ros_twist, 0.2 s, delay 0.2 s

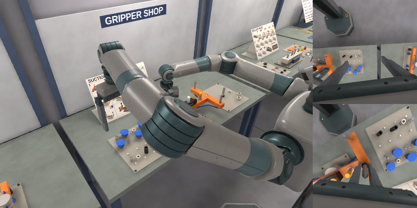R 666 102 128, 0 0 -100, 65 76 0, 25. L 544 472 376, 0 0 -100, 0 100 0, 128. Base. Camera 9 785 887, 59 -55 -59, -69 -73 -2

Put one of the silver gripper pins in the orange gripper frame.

right_twist: {linear: {x: -0.007, y: 0.000, z: -0.013}, angular: {x: 0.00, y: 0.00, z: 0.00}}
right_gripper: {position: 0.000}
left_twist: {linear: {x: 0.000, y: 0.000, z: 0.000}, angular: {x: 0.00, y: 0.00, z: 0.00}}
left_gripper: {position: 0.128}
cmd_vel: {linear: {x: 0.000, y: 0.000}, angular: {z: 0.00}}
